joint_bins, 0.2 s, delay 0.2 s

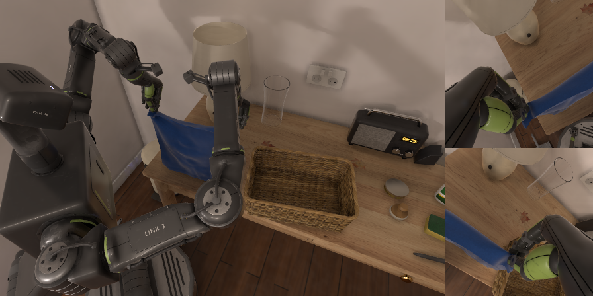R joints 102 8 -70 75 -92 93 -159, 482 52 308, -16 -19 -97, 65 72 -25, 0, tips 19 41 124, 23 56 127, 8 50 126, -13 47 122, -28 49 110. L joints 145 59 -103 133 113 -107 114, 291 236 306, -18 -18 -97, -69 -68 25, 0, tips 14 -42 123, 22 -46 124, 2 -50 126, -13 -47 121, -28 -49 109. Torso joints 330. Camera 263 -506 863, 23 64 -73, 93 -36 -3

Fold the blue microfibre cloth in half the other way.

122 122 126 119 120 113 124 1 128 128 128 128 128 128 128 128 128 128 128 128 128 128 128 121 135 121 129 103 129 119 0 128 128 128 128 128 128 128 128 128 128 128 128 128 128 128 128
